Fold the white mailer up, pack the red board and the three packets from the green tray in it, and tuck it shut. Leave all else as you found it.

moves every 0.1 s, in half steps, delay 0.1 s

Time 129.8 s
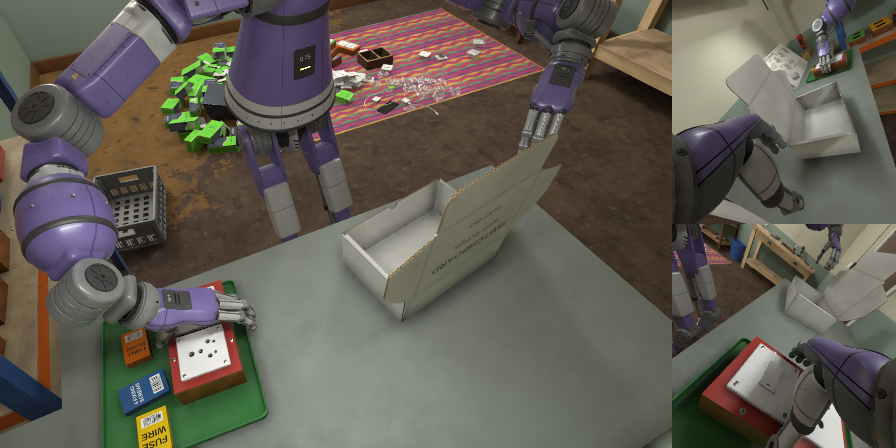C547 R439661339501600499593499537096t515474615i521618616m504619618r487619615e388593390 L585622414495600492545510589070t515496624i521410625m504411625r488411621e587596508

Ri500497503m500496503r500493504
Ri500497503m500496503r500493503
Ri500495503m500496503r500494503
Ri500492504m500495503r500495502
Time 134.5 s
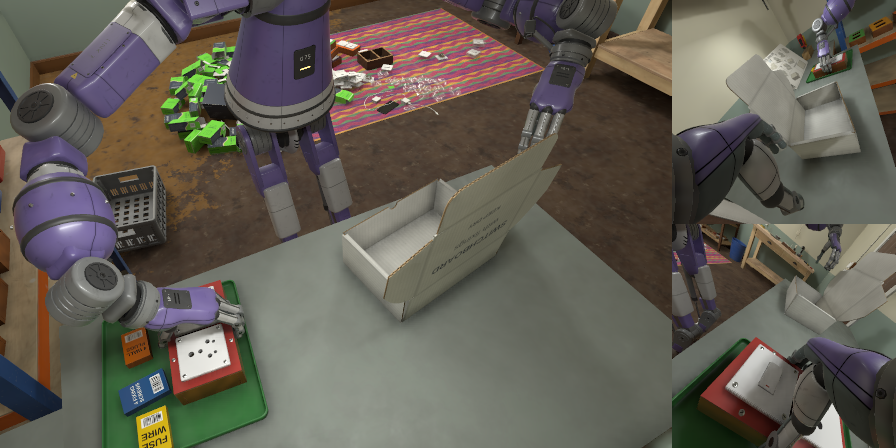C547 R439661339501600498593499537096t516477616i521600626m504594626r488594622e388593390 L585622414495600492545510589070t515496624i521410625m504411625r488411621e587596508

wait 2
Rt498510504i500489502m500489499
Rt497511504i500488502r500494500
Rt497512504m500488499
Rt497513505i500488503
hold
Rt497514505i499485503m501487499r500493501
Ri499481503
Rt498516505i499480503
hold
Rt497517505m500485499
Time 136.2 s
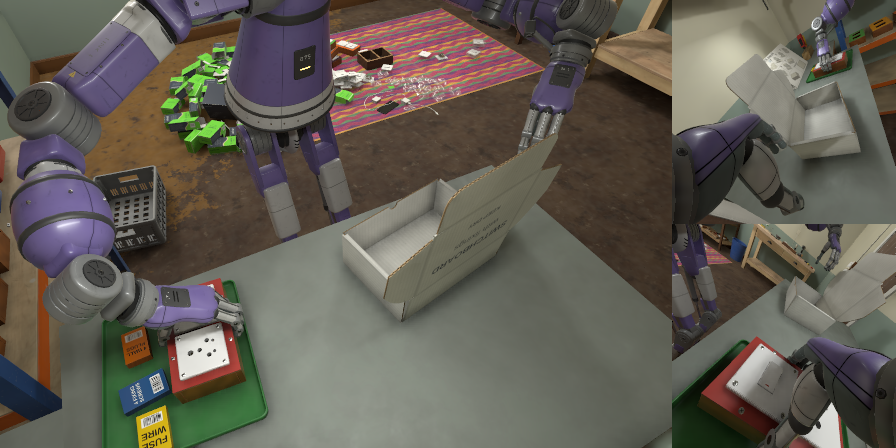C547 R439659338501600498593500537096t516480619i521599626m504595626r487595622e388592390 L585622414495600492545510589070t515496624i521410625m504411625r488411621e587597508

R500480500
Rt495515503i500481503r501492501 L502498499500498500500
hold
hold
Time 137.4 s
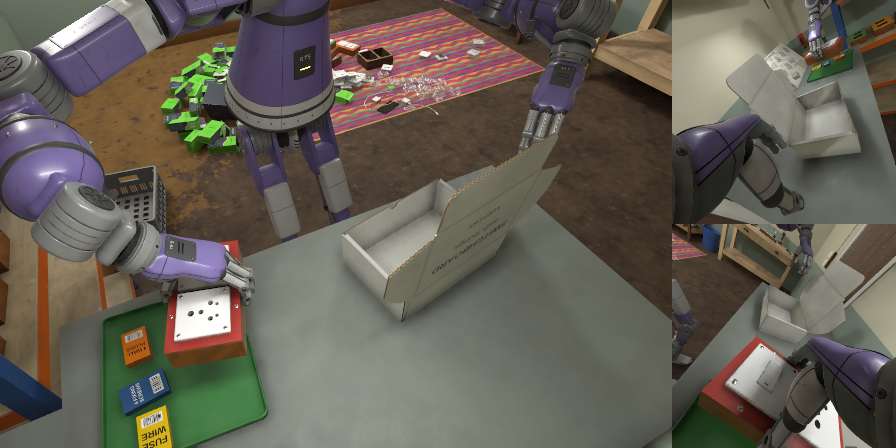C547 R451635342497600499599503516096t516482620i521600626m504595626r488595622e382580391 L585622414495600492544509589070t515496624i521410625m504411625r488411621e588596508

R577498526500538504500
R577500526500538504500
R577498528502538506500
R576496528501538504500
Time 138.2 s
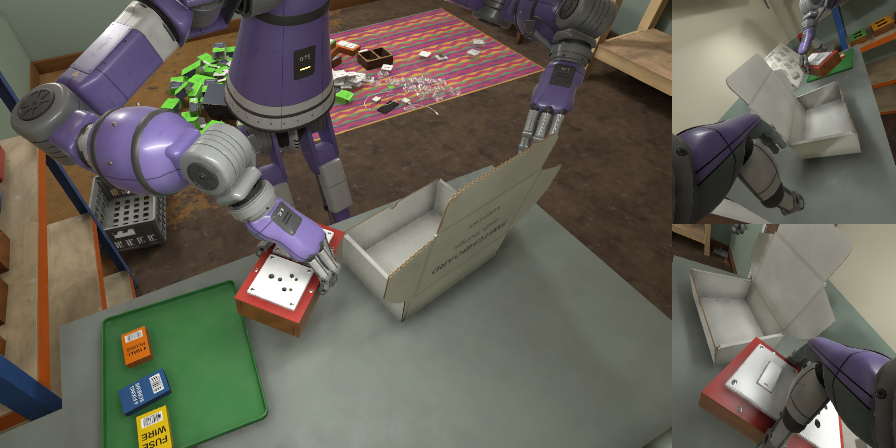C547 R484634354490599504591511461096t516482620i521600626m504596626r487595622e396592384 L585622414495600492544509589070t515496624i521410625m504411625r488411621e588596508

R586498539497532499500e575540477
R588498545497528497500e581538481
R591498550496526495500e589542486
R593500556496526495500e597544494
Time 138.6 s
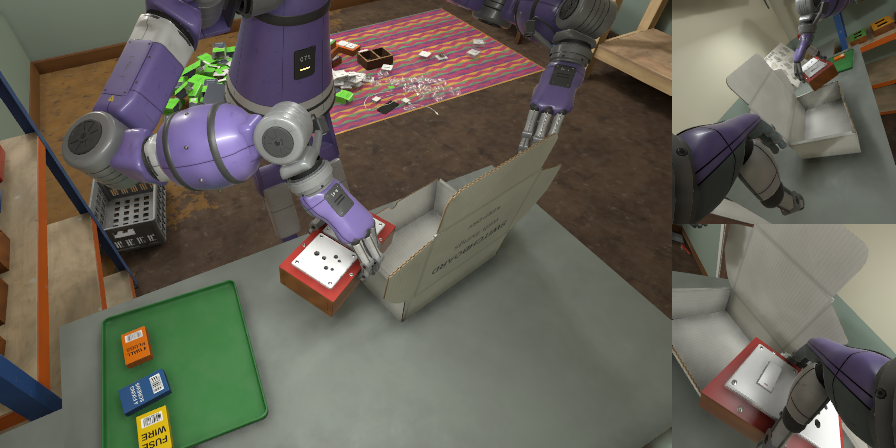C547 R503634363493600504580509441096t516482620i521600626m504596626r487595622e414601380 L585622414495600492544509589070t515496624i521410625m504411625r488411621e588596508

R594500558495524493500e601540501
R592498560493522494500e605536506
R592500560493522494500e610532513
R590502555495522493500e607526520
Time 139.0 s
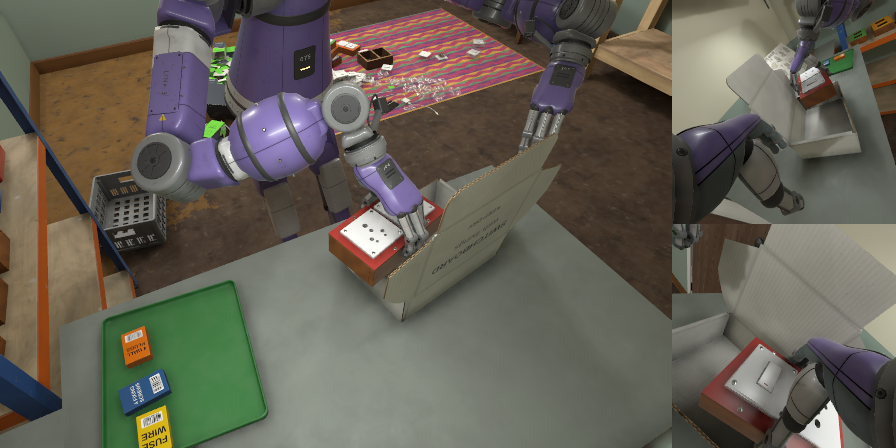C547 R523635375497600501569503428096t516482620i521600626m504596626r487595622e436609381 L585622414495600492544509589070t515496624i521410625m504411625r488411621e588596508

R581512548495520493500e592522526
R562530538496514495500
R532554522499508498500
R509576507
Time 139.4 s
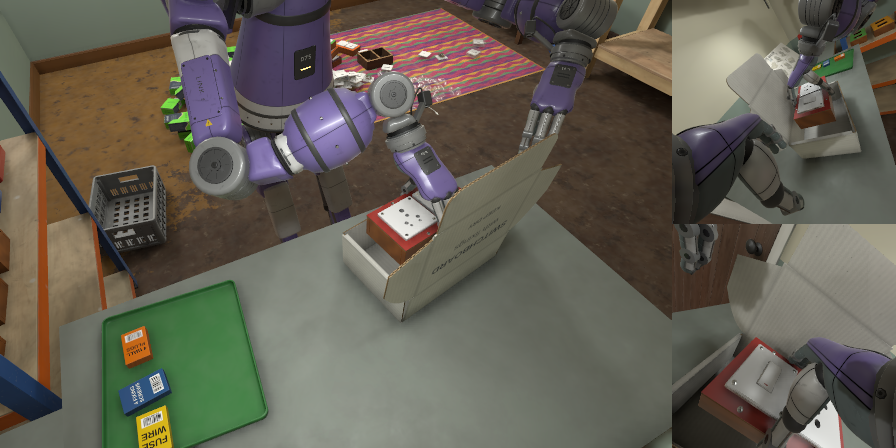C547 R537641383501600499560499420096t516482620i521600626m504596626r487595622e451614386 L585622414495600492544509589070t515496624i521410625m504411625r488411621e588596508

R500586500
R500584500e481522518
R500562500e487514511
R500538500t496516503m501485499r501493501
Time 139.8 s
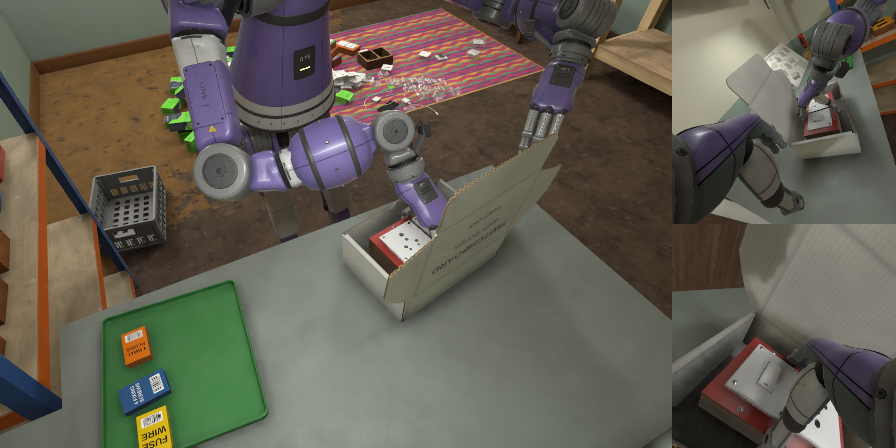C547 R538658383501600499560499420096t516482620i521600626m504596626r487595622e448619390 L585622414495600492544509589070t515496624i521410625m504411625r488411621e588596508

R498520501
hold
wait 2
Rt500509503i499490502m500492500r500497500
R498498501t499500500i500499500m500499500r500499500
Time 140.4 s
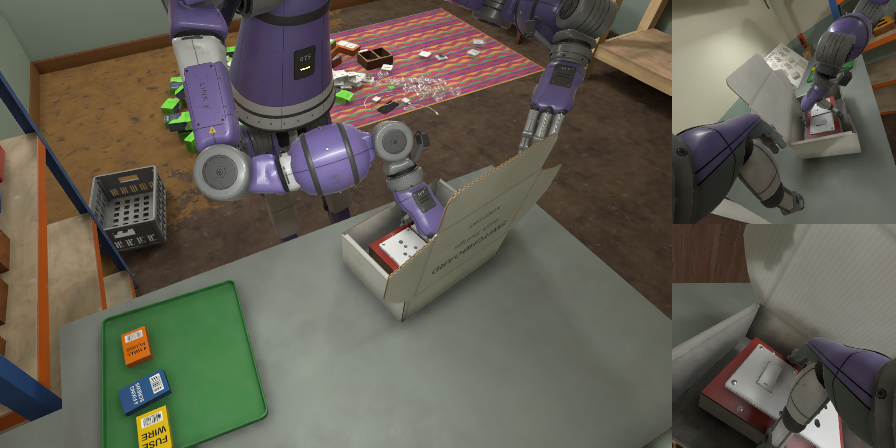C547 R537660383501600500560499420096t516482621i522600626m504596626r488596622e447620391 L585622414495600492544509589070t515496624i521410625m504411625r488411621e588596508

R498496501t500499499i500501500m500501500r500501500
R500490500t499499499i500501500m500501500r500502500
R500452500t499499499i500501500m500502500r500502500
R498416501t501498499i500501500m500503500r500503500
R493406498t500495496i500511494m500513497r500513497e511468474
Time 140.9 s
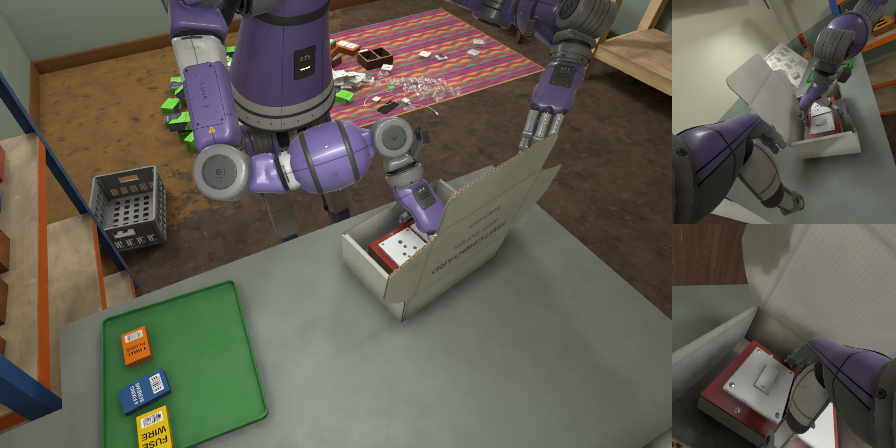C547 R537656383501600499560499420096t516479619i521603625m504598626r488598622e448619390 L585622414495600492544509589070t515496624i521410625m504411625r488411621e588596508

R482416492t499497497i500512494m500515495r500516495
R457444474503502503500t498499499i500511494
R434476457506502504500t500503501m500506497
R419492446506502504500t499504503i500506497
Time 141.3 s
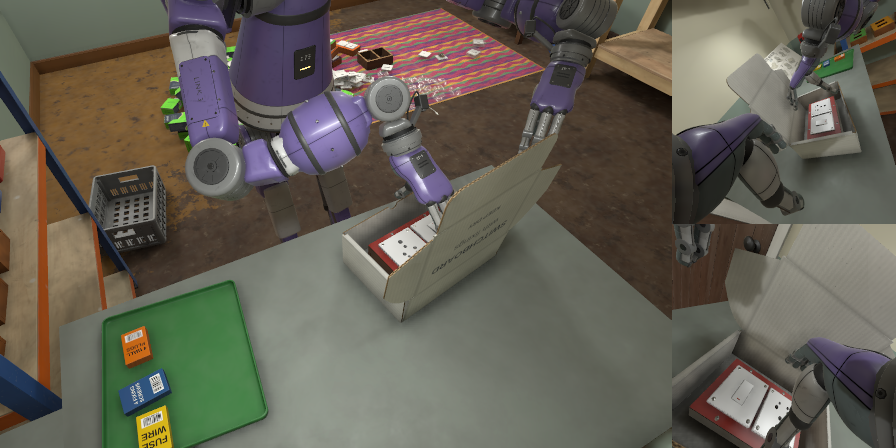C547 R531638380500600501559501420096t515476616i521611622m504613621r488614618e442613384 L585622414495600492544509589070t515496624i521410625m504411625r488411621e588596508

R413498444506502504500t499503502i500505497
R413500444507504506500t498501501e412474485
R413500442507504506500t501501500
R408498441506504504500t501500500
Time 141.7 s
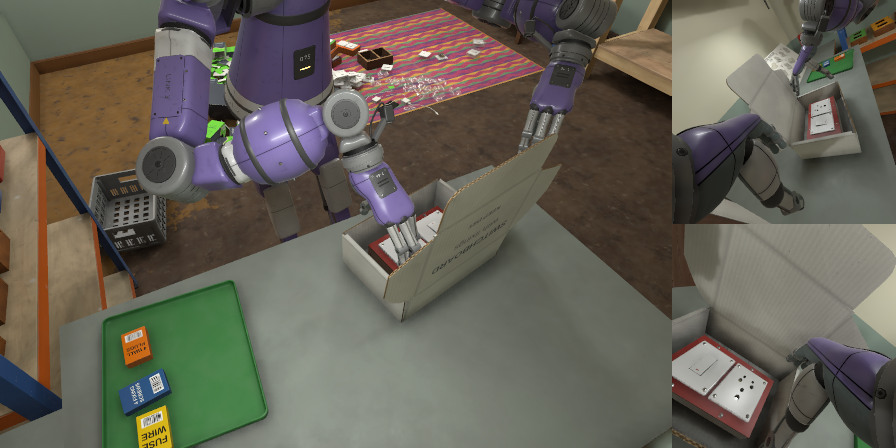C547 R512638368497600505558506418096t514479619i521613621m504614621r488614617e424608381 L585622414495600492544510589070t515496624i521410625m504411625r488411621e588596508

R407500444506502504500
R406502447503504503500
R406506453
R406510462501504502500
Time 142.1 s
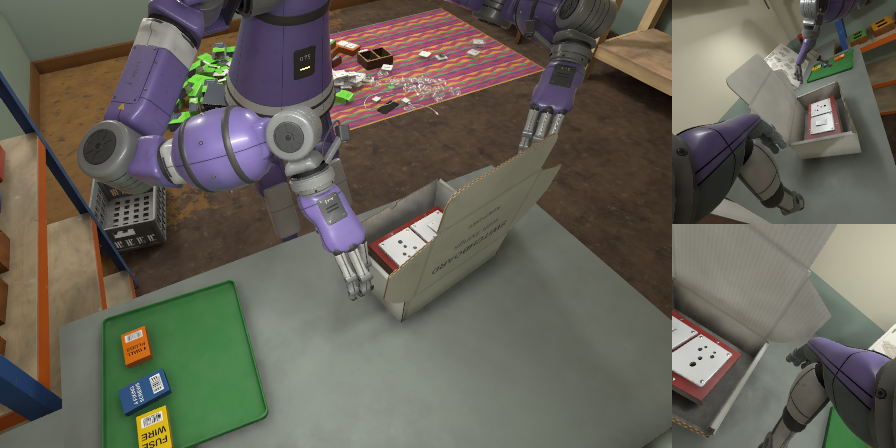C547 R492638356495600508555510417096t515479619i521613621m504614621r488614617e404601383 L585622414495600492544510589070t515496624i521410625m504411625r488411621e588596508

R402512463500506500500
R401514468497506499500e413436530
R396516470497504499500
R395518473497504499500
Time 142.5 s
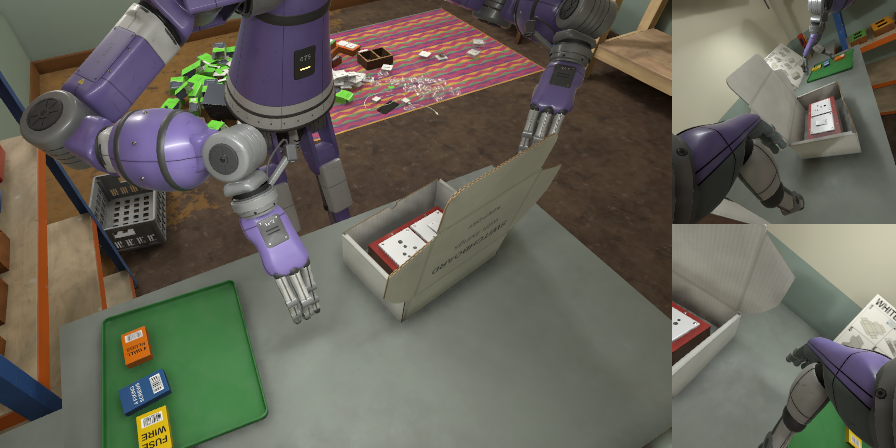C547 R471641349495600507553509415096t515479619i521613621m504614621r488614617e386587390 L585622414495600492544510589070t515496624i521410625m504411625r488411621e588596508

R395518474495506498500
R400518475495506498500
R399518473495506498500
R399518473497506497500
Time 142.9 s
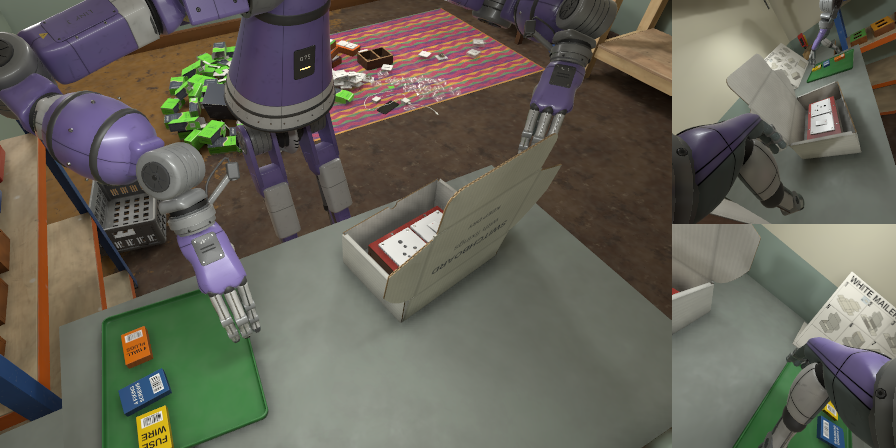C547 R451644344497600505550506414096t515479619i521613621m504614621r488614617e376573395 L585622414495600492544510589070t515496624i521410625m504411625r488411621e588596508

R400516475497504497500
R398514476495504498500
R396514476495506498500
R394516475497506497500
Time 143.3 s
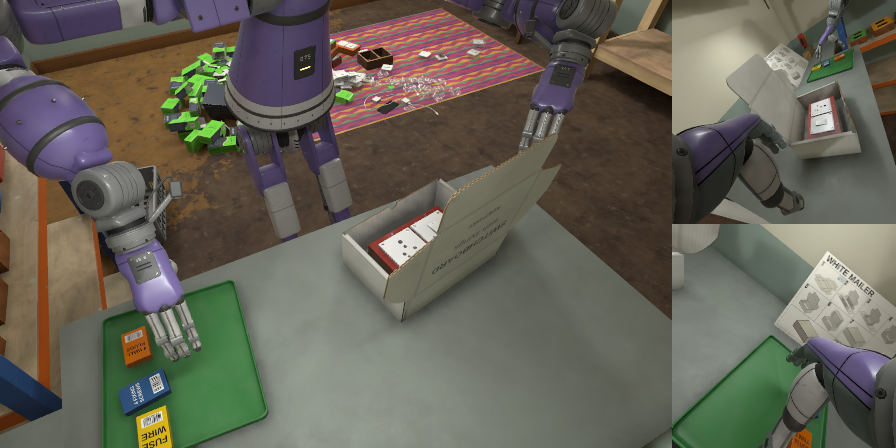C547 R427648338499600501547501412096t515479619i521613621m504614621r488614617e373553400 L585622414495600492544510589070t515496624i521410625m504411625r488411621e588596508

R402518476497504497500
R440512485
R481504495498502501500
hold
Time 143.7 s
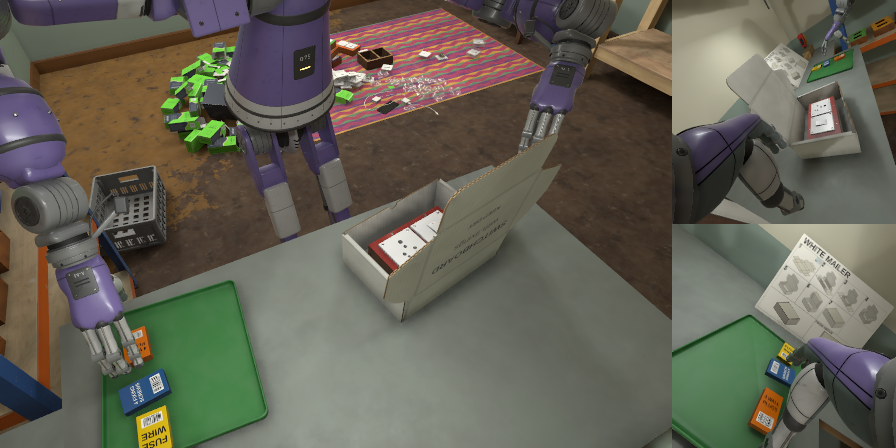C547 R411651334501600499545499411096t515479619i521613621m504614621r488614617e374550400 L585622414495600492544509589070t515496624i521410625m504411625r488411621e588596508

hold
R499534503t500505503i500494503m500497502r500497502
R496564506t500510505i500485504m500492505r500492504
R497570503t500514505i500483503m500488504r500488504
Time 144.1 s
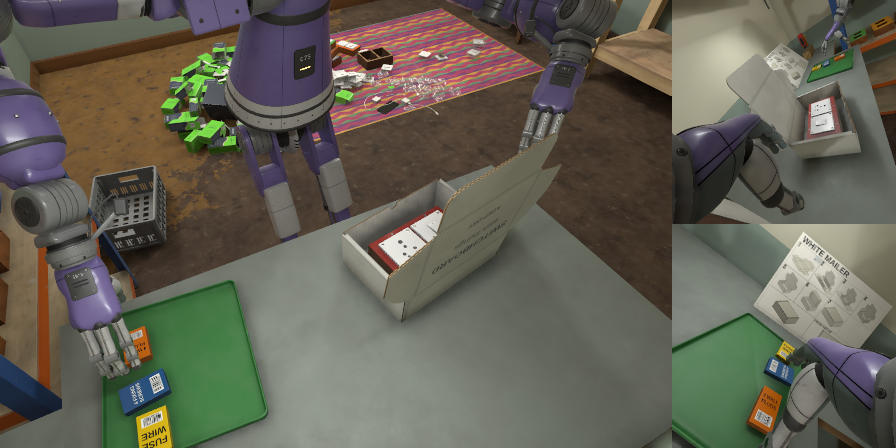C547 R410656334500600499544499410096t515481620i521609623m504613622r488613618e372557401 L585622414495600492544509589070t515496624i521410625m504411625r488411621e588596508

R499558498500498500500t500515503i500488501m500488503r500488503
R501534497i500493499m500488501r500490501
R500512500t500504500i500499499m500488500r500489500
Ri500499500m500495500r500496500
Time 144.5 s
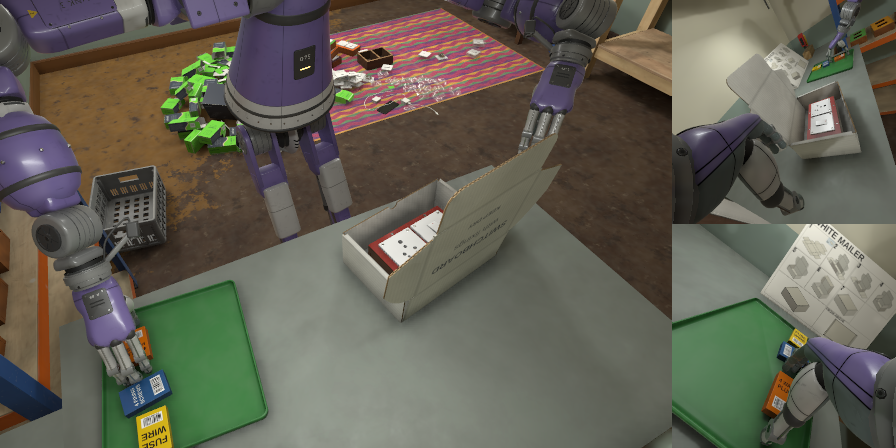C547 R410665334501600499545499411085t515496624i521593626m504600625r488600622e372564400 L585622414495600492544509589070t515496624i521410625m504411625r488411621e588596508

Rm500495500r500495500
Rt500505500i500496500m500495500r500495500
Rt500506500i500496500r500496500
Rt500506500i500496500m500495500r500495500
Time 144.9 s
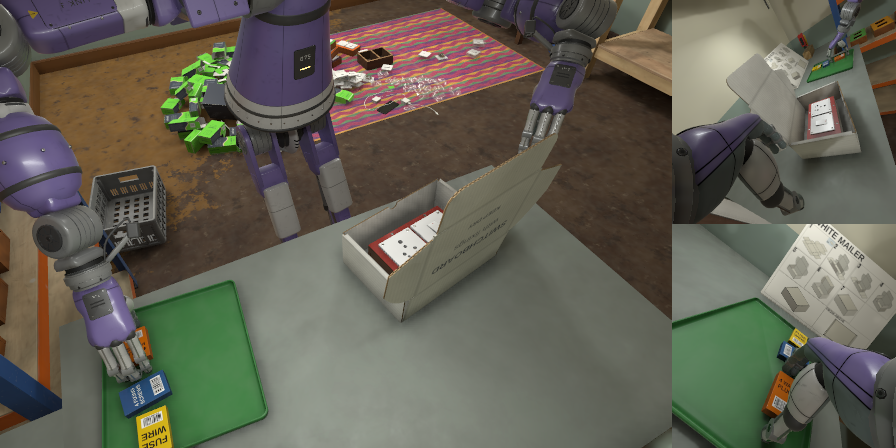C547 R410665334500600499545499411077t515499624i521590625m504592625r488591622e372564400 L585622414495600492544509589070t515496624i521410625m504411625r488411621e588596508

Rt500506500i500495500m500495500r500495500
Rt500506500m500495500
Rt500506500i500495500m500495500r500495500
Rt500506500i500495500m500495500r500495500
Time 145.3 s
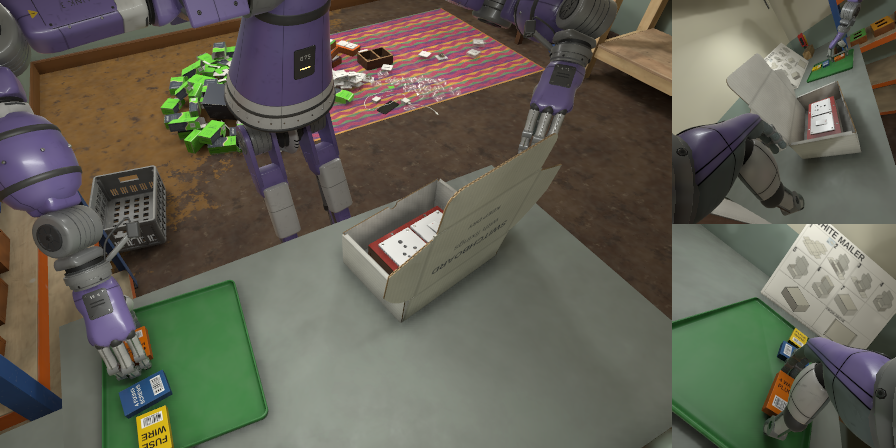C547 R410665335500600499545499411066t515504624i521585625m504586625r488586622e372563400 L585622414495600492544509589070t515496624i521410625m504411625r488411621e588596508

Rt500506500i500495500m500495500r500495500
Rt500506500i500495500m500495500r500495500
Rt500506500i500495500m500495500r500495500
Rt500501500i501500500m500495500r500495500
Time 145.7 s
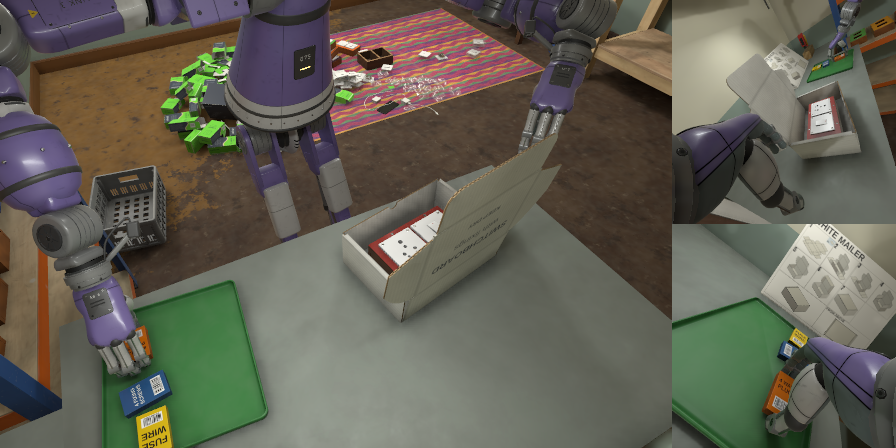C547 R410665335500600499545499411058t515508624i521581625m504581625r488581622e372563400 L585622414495600492544509589070t515496624i521410625m504411625r488411621e588596508

Rt501514499i500494499m500497499
Rt501527497i500488498m500495499
Rt502534494i499484497m500494498r500497499
R500496500t501527497i499488499m500495499
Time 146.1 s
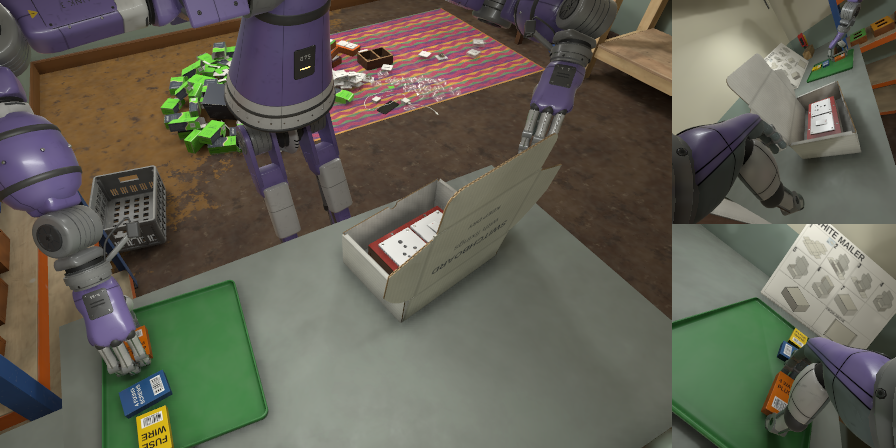C547 R410665335500600499545499411055t515509624i521579625m504579625r488578622e372563400 L585622414495600492544509589070t515496624i521410625m504411625r488411621e588596508

R497470499i500486498m500493499
R497438499i500486498
R506418504
R523416508
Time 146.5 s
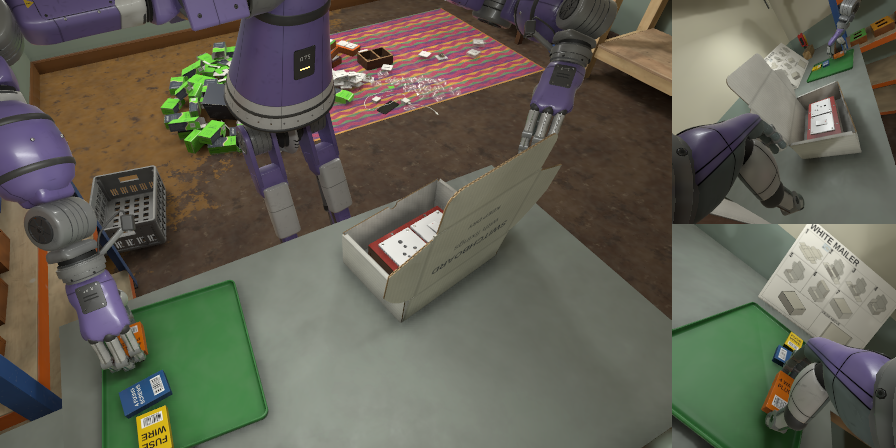C547 R409657335500600499545499411054t516511624i521579625m504579625r488578621e372553401 L585622414495600492544509589070t515496624i521410625m504411625r488411621e588596508

R550436513502498499500
R576460519504496500500
R594480525505496502500
R603486528505496502500
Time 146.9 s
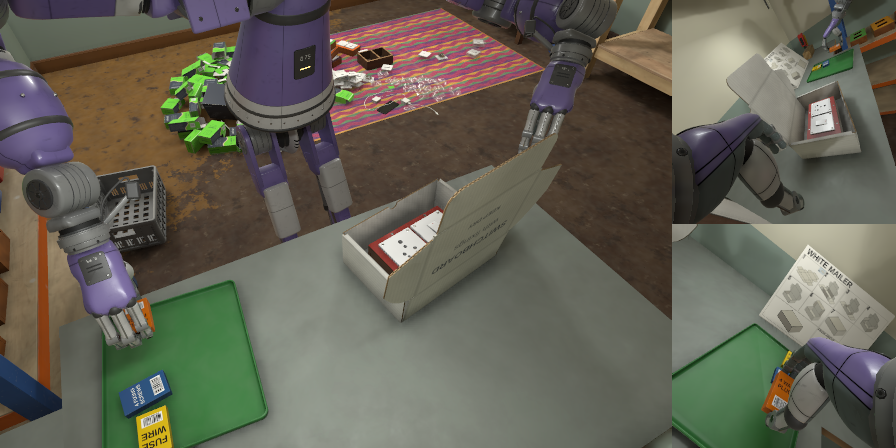C547 R422645338500600501546501411054t516511624i521579625m504579625r488578621e373549402 L585622414495600492544509589070t515496624i521410625m504411625r488411621e588596508

R605488527505494502500t500525496
R601486527505494502500
R599486528503494503500
R597486528503494503500
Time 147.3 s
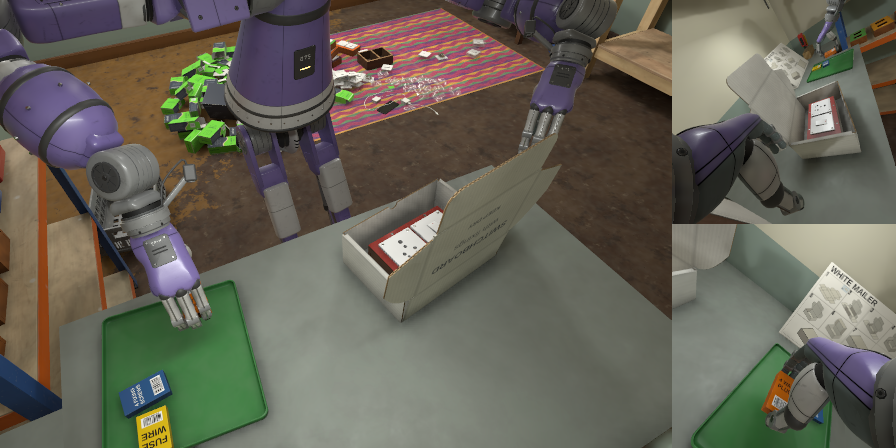C547 R444642344498600504549505413054t516511624i521579625m504579625r488578621e374564397 L585622414495600492544509589070t515496624i521410625m504411625r488411621e588596508

R597488528505494502500
R602490529e552614469
R602488529503496503500e569600462
R602484529503494503500
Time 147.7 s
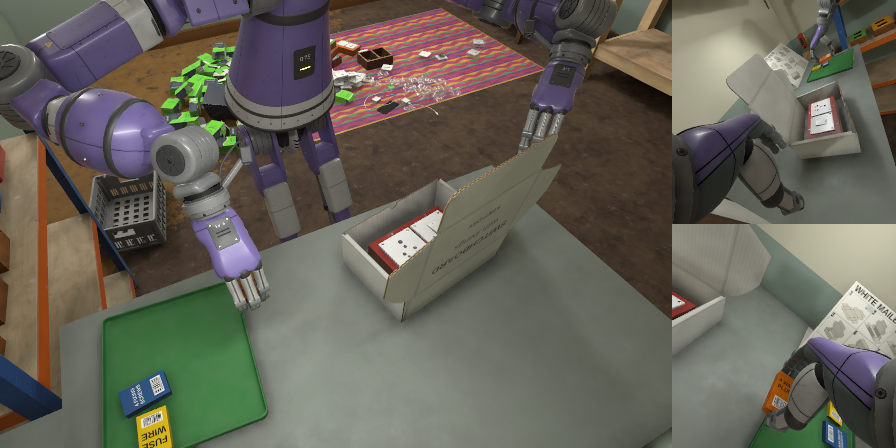C547 R465639350496600507552508415054t516511624i521579625m504579625r488578621e385587391 L585622414495600492544509589070t515496624i521410625m504411625r488411621e588596508

R602488531503494501500
R599492534503496501500
R599494538500496500500t499525496
R596496542497496499500
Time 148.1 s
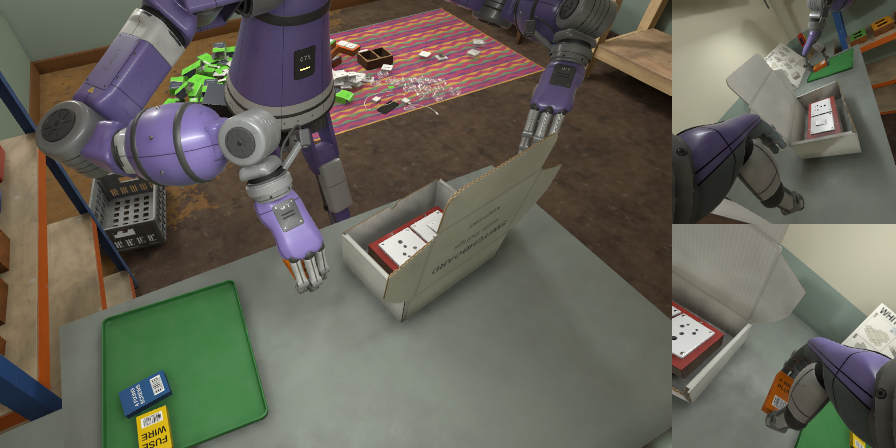C547 R487636357494599509555511417054t516511624i521579625m504579625r488578621e405602384 L585622414495600492544509589070t515496624i521410625m504411625r488411621e588596508

R589500547497496497500
R589502551496496495500
R590502555494496496500e589528497
R590502559494498496500e591524503
